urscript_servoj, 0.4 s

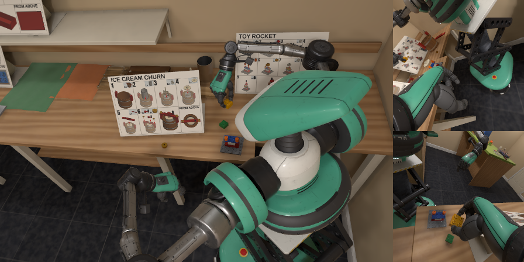R joints 103 44 -84 95 127 -83 -46, 443 -82 209, -20 -7 -98, -20 98 -3, 13, tips 16 28 124, 15 68 125, 6 45 62, -10 43 56, -22 41 51. L joints 60 110 -61 129 133 -74 -94, 275 316 121, 0 0 -100, 26 97 0, 29, tips 15 -16 124, 15 -77 125, 6 -43 74, -10 -40 66, -22 -39 59. Torso joints 204. Base. Camera -188 397 1076, 54 -27 -79, -58 -81 -12
servoj([1.8028, 0.7654, -1.4728, 1.6526, 2.2132, -1.4405, -0.7997]) # right
rq_move(219) # right
set_thumb([0.016, 0.028, 0.124]) # right
set_index([0.015, 0.068, 0.125]) # right
set_middle([0.006, 0.045, 0.062]) # right
set_ring([-0.010, 0.043, 0.056]) # right
set_little([-0.022, 0.041, 0.051]) # right
servoj([1.0446, 1.9258, -1.0564, 2.2548, 2.3240, -1.2903, -1.6408]) # left
rq_move(177) # left
set_thumb([0.015, -0.016, 0.124]) # left
set_index([0.015, -0.077, 0.125]) # left
set_middle([0.006, -0.043, 0.074]) # left
set_ring([-0.010, -0.040, 0.066]) # left
set_little([-0.022, -0.039, 0.059]) # left
set_torso([0.204])
set_base([0.000, 0.000, 0.0000])

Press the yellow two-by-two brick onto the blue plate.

servoj([1.7212, 0.6986, -1.5204, 1.7421, 2.1990, -1.4699, -0.9810]) # right
rq_move(255) # right
set_thumb([0.020, 0.065, 0.108]) # right
set_index([0.022, 0.031, 0.108]) # right
set_middle([0.006, 0.045, 0.063]) # right
set_ring([-0.011, 0.042, 0.056]) # right
set_little([-0.021, 0.041, 0.051]) # right
servoj([1.0419, 1.9233, -1.0586, 2.2537, 2.3216, -1.2880, -1.6411]) # left
rq_move(176) # left
set_middle([0.006, -0.044, 0.073]) # left
set_little([-0.021, -0.039, 0.059]) # left
set_torso([0.205])
set_base([0.000, 0.000, -0.0001])
